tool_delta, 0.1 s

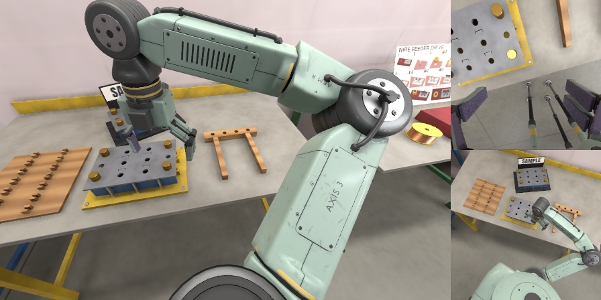R -145 294 305, 0 100 0, 100 0 -10, 120. Base. Camera 1320, 0 68 73, 100 0 0

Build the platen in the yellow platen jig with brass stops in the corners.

done
